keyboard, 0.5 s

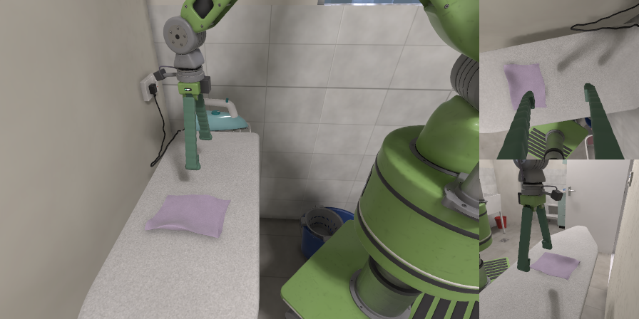R -123 412 614, 0 100 0, 11 0 99, 140. Camera 1426, 0 59 81, 100 0 0

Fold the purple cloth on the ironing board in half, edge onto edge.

esc
